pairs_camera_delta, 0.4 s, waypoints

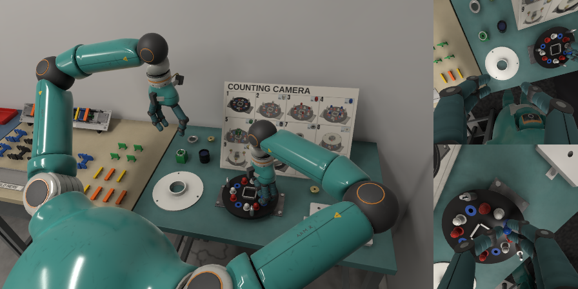R 136 151 924, 10 75 65, 40 57 -72, 5, tips 0 -12 145, 12 10 146, -12 10 146. L -128 -48 886, 9 75 65, 82 31 -48, 52, tips 0 35 146, 12 -34 147, -12 -34 147. Base. Camera 789, -9 -75 -65

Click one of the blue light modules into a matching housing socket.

R: position x=+2 y=+5 z=+4 rotation rx=+0.1 ry=-0.1 rz=+0.1 grip=-5 thumb thumb_x=+0 thumb_y=+10 thumb_z=-4 index index_x=+0 index_y=-9 index_z=-3 middle middle_x=+0 middle_y=-9 middle_z=-3 | L: position x=+0 y=+0 z=+0 grip=+1 thumb thumb_x=+0 thumb_y=+0 thumb_z=+0 index index_x=+0 index_y=+0 index_z=+0 middle middle_x=+0 middle_y=+0 middle_z=+0 | base forward=+0 left=+0 turn_left=+0.0
